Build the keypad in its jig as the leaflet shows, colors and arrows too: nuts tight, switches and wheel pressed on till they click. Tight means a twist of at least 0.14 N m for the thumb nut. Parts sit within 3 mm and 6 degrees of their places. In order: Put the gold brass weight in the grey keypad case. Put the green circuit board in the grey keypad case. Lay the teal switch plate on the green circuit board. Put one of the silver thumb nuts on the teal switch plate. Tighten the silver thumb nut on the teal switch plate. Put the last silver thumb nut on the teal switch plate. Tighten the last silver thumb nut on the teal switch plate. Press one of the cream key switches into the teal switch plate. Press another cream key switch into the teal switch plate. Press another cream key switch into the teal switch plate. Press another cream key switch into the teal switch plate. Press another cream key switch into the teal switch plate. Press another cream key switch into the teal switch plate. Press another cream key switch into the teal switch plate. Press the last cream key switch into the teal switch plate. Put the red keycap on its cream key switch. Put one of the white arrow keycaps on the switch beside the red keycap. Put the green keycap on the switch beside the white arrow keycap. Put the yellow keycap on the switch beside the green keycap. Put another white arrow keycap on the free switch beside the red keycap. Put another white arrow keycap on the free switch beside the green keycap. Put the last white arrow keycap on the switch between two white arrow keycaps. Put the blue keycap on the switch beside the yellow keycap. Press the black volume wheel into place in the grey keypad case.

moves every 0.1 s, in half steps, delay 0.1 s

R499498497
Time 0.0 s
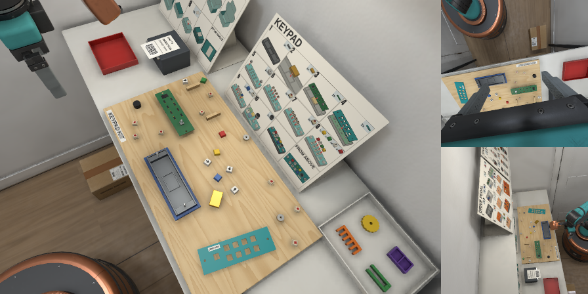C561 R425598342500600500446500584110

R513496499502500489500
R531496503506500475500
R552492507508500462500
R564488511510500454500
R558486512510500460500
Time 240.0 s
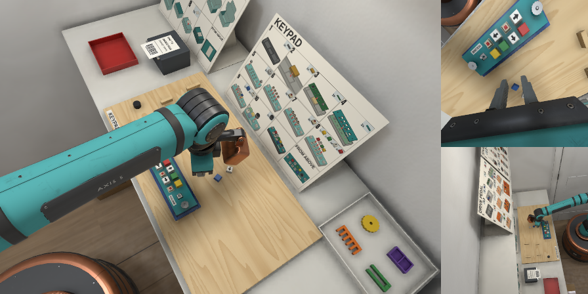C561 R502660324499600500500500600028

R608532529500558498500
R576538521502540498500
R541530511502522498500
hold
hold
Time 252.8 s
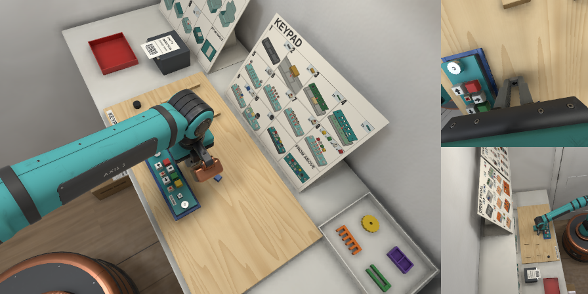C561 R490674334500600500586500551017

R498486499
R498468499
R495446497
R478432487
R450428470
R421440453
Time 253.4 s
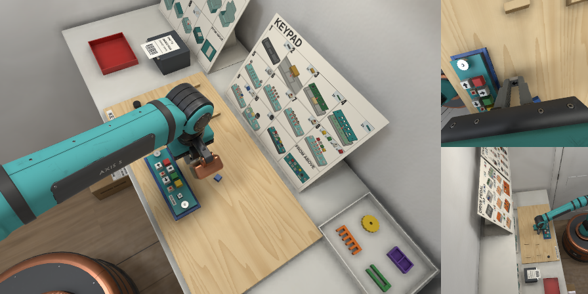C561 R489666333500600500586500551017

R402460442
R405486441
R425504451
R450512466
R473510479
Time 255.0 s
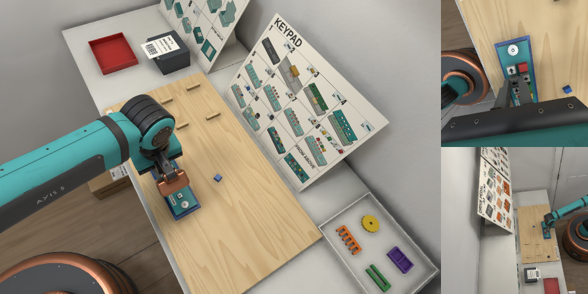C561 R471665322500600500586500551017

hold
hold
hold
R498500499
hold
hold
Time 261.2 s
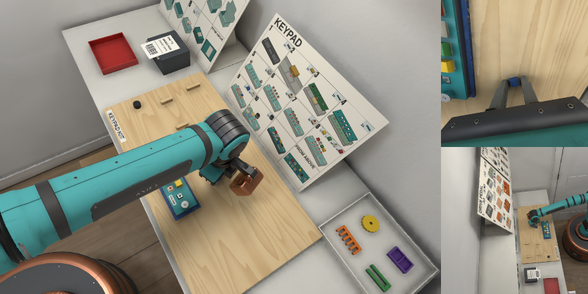C561 R509674322501600500562499578028

hold
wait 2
R499496498
R498490497
R496480498
R490460497500506500500
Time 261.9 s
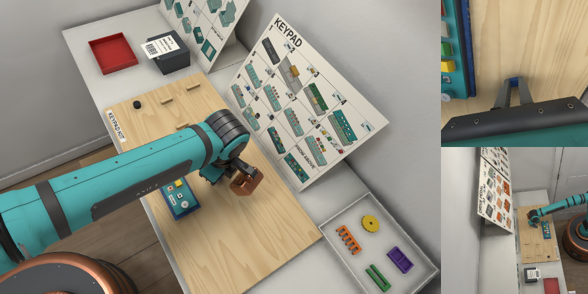C561 R509673322500600500562499578017

R478442495500512500500
R453432486500522500500
R426434476500528500500
R399452466500534500500
R384472462501538501500
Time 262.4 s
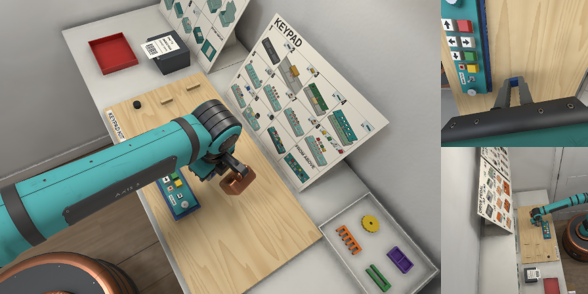C561 R500663319501600500572499569017

R378490460501538501500
R381500460502534501500
R402510467499526502500
R428514474499518502500
R459514483
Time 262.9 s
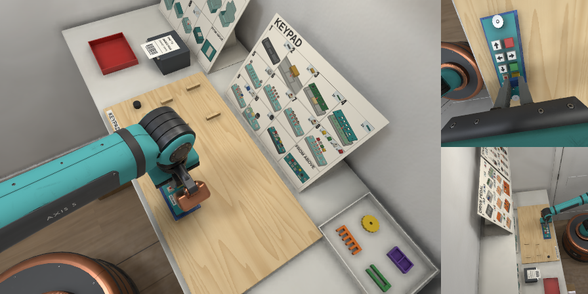C561 R478663312501600500586499552017

hold
hold
hold
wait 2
R500500500
R503504499
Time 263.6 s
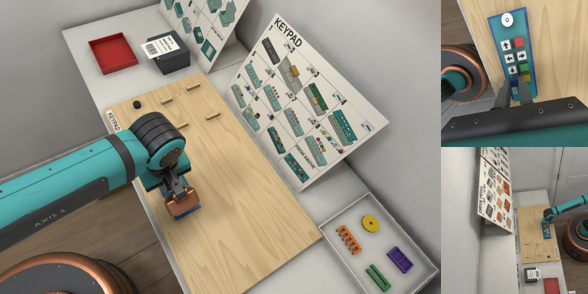C561 R477664311500600500586500551017

R503508499
R503508499
hold
R500502500
hold
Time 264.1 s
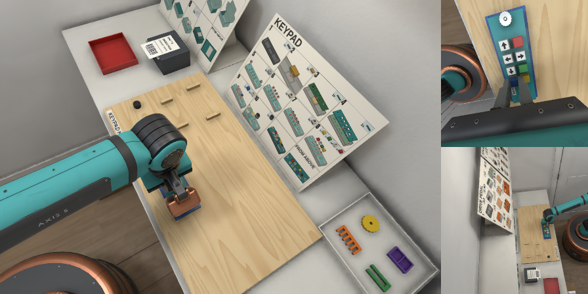C561 R477665311500600500586500551017

hold
R498500499
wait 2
R497500498
R495500497
hold
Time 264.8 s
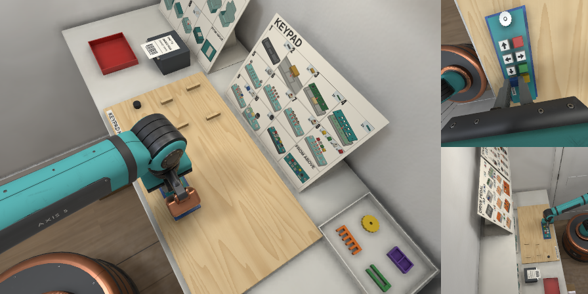C561 R477665311500600500586500551017

hold
hold
R498498499500500500515
R498498499500500500505
hold
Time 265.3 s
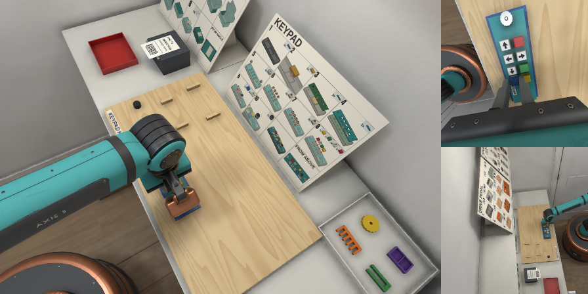C561 R477665311500600500586499551031

hold
hold
hold
hold
R499490497
R499482497
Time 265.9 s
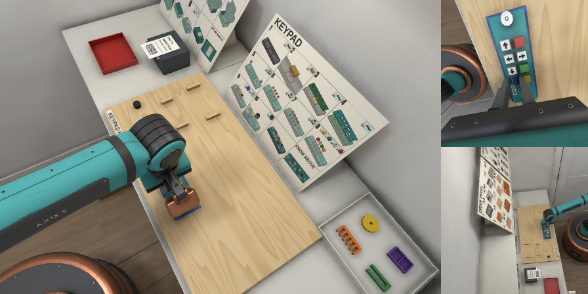C561 R477665311500600500586499551022

R499482497
hold
hold
hold
R498496499500500500478
hold
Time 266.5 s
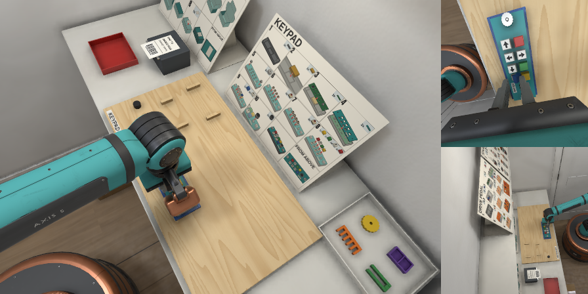C561 R477663311500600500586499551022

hold
hold
R502498501
R509500505
R512502507
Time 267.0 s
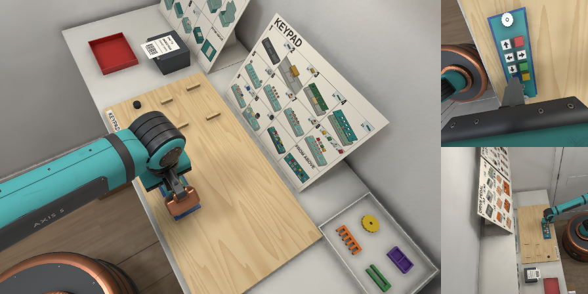C561 R477663311500600500586500551000

R511504504
R506504501
hold
hold
hold
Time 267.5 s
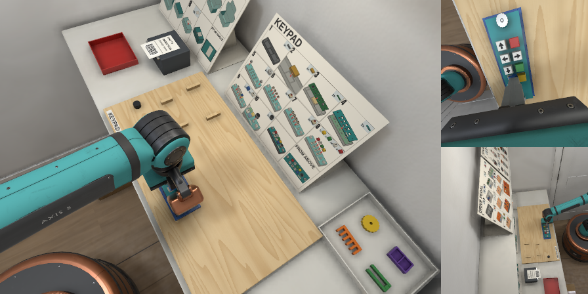C561 R479664312500600500586500551000

hold
R498498499
R496500500
R494500499
R495500497
R496500495
R494500494
R493500496
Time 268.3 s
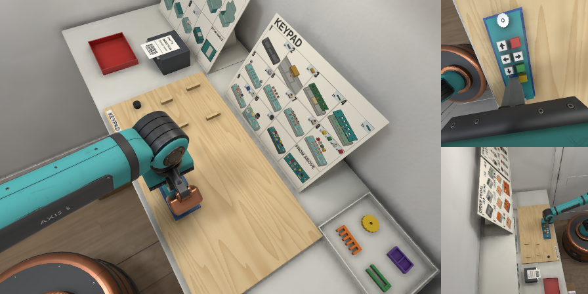C561 R478664312500600500586499551000

R491500495
hold
R493500496
R493500496
R492500498
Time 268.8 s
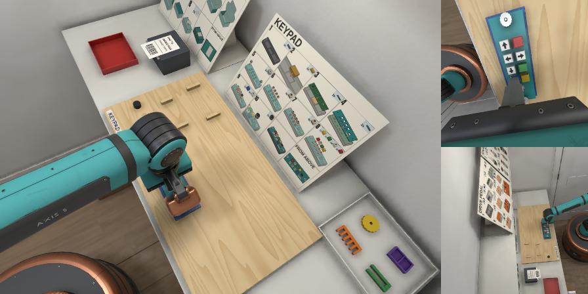C561 R477664311500600500586500551000

R490500497
R490500497
R491500495
hold
hold
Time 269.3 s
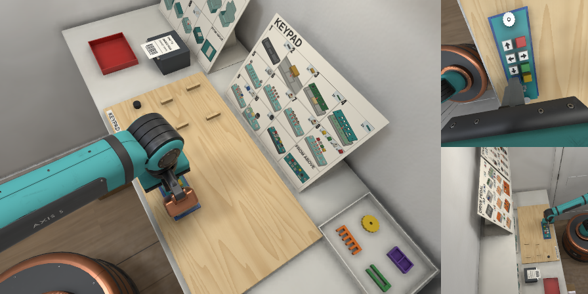C561 R476665311500600500586499551000

hold
hold
R503496502
R508496502
R509498505
R505502503
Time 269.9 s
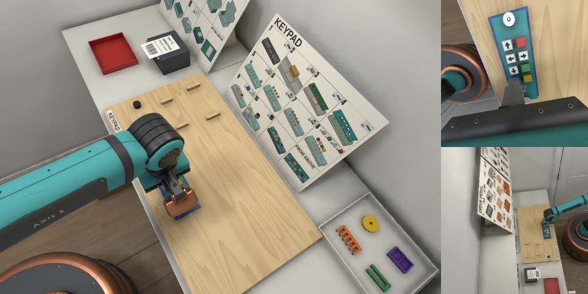C561 R477665311500600500586500551000

R502506501
R500508500
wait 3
R498500499
R498494499
R497488498
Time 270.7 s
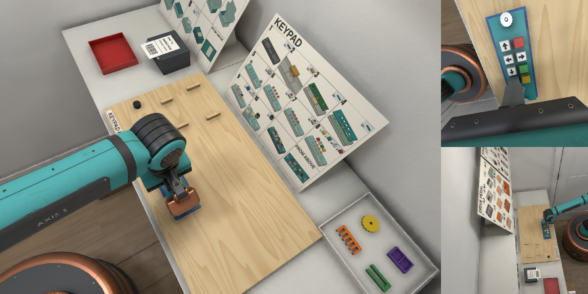C561 R477665312500600500586500551000

R495478501
R487470522
R476466548
R463472582
R452480609500500500536
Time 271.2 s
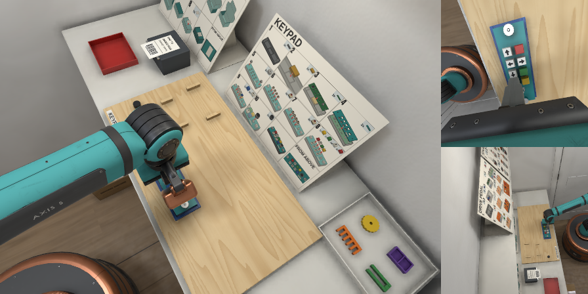C561 R474661317500600500586499551000

R443486627
R437492634
R434494635
R434498635
R434500635
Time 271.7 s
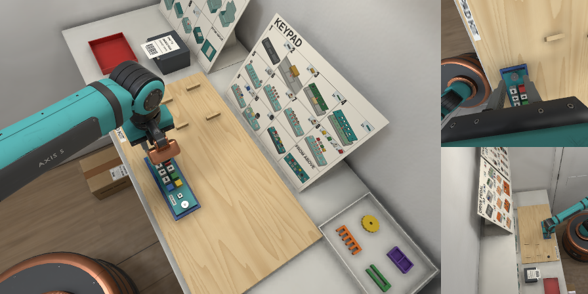C561 R463659342501600500586499551036

R434500635
R433502632
R433504632
R434510631
R438516628
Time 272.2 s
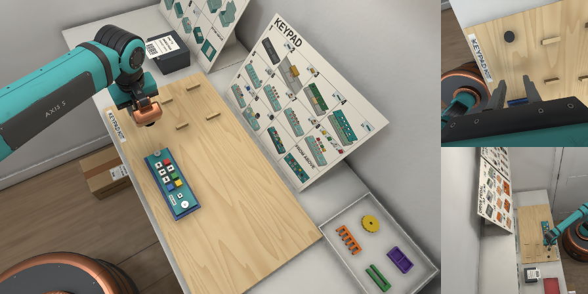C561 R449661371501600500586499551036

R450526603
R466534573
R482528538
R493516516
hold
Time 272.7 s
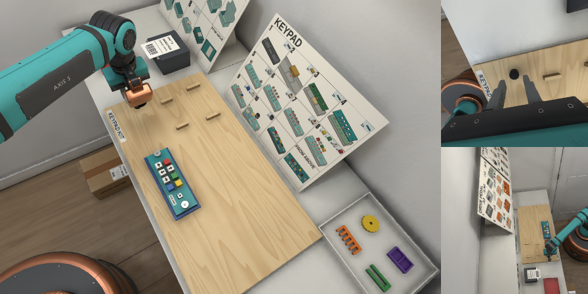C561 R444666383501600500586500551036

hold
hold
hold
R500514496
R501528494
R501540494
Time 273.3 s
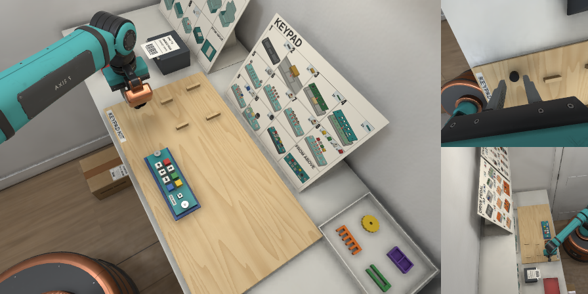C561 R444667383500600500586499551036

R501540494
R500528496
hold
R499504497
hold
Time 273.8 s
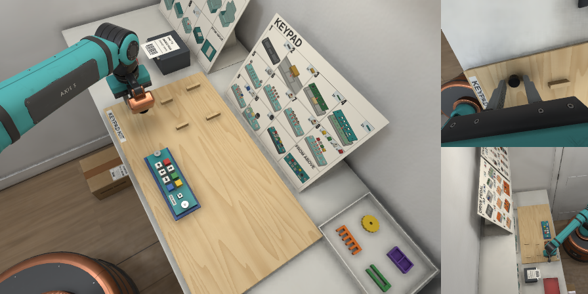C561 R444673382500600500586500551036

hold
hold
R499496497500500500464
hold
hold
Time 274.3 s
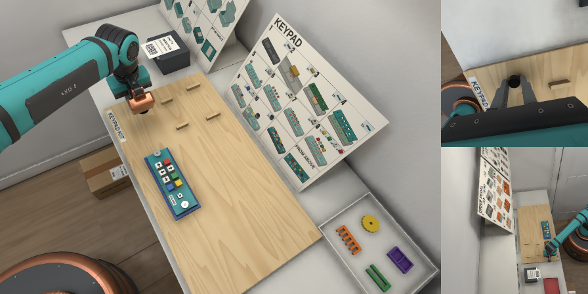C561 R444673382500600500586500551023

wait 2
R500490500
R501478498
R503454490
R510434476
R526426445
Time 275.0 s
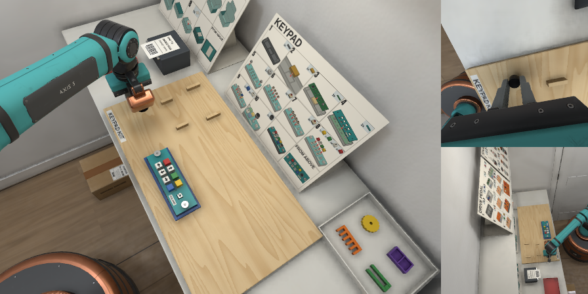C561 R445667381500600500586500551023

R543432416
R558450390
R566470377
R570486367
R569494364
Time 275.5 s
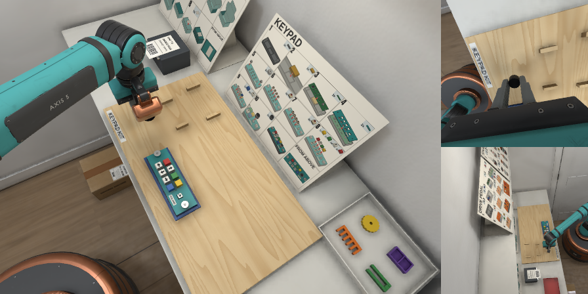C561 R455660363500600501586500551023

R567494361
R568494359
R568494359
R569498357
R569500357
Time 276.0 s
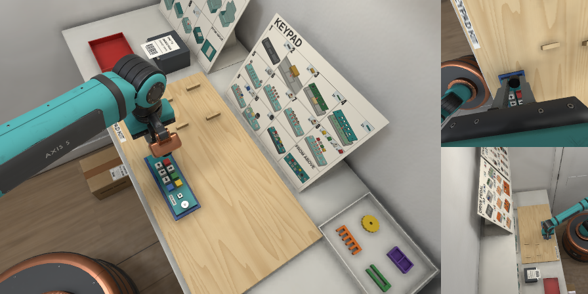C561 R468659337500600501586500551023

R570502360
R570504363
R569508369
R558514390
R542516418
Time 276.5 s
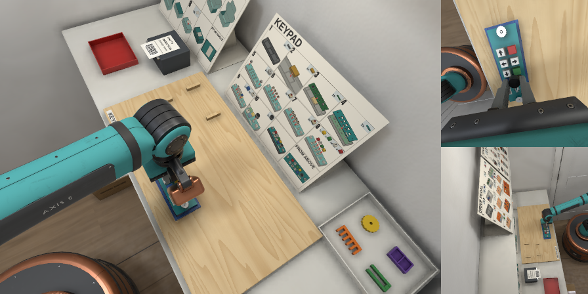C561 R482661310500600501586500551023

R522514451
hold
R503502490
R500500496
hold
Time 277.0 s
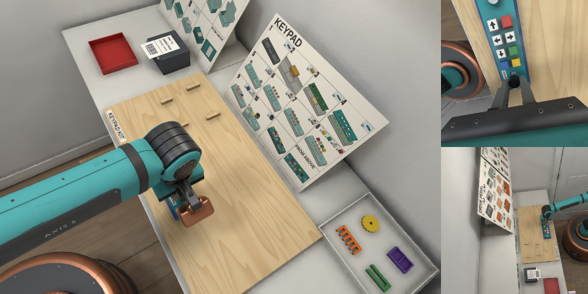C561 R485663305500600500586500551023

hold
R496502502
R494504506
R494504506
R493502503
hold
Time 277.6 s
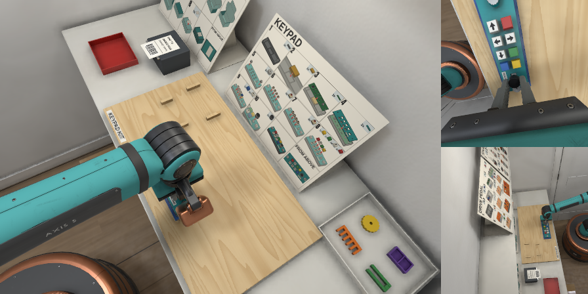C561 R484663306500600500586500551023

hold
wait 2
R499502502
R499508502
R497512501
R498514499
